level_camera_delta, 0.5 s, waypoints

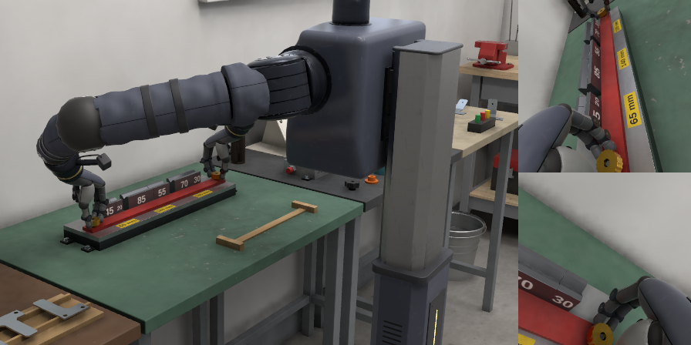R -104 632 1945, 0 100 0, -70 0 71, 22, tips 13 28 124, 24 64 125, 6 65 124, -10 43 56, -22 42 51. L -363 632 1601, 0 100 0, -31 0 -95, 22, tips 17 -29 124, 24 -66 125, 6 -65 124, -10 -43 56, -22 -42 51. Base. Camera 689, 0 31 95, 100 -1 0

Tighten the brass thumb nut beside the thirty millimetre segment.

R501500501499590500478t512532488i498485495m500486494r500500500l501500500 L502499502500583500484t497470488i498515495m500512495r500500500l500500500 B500500500
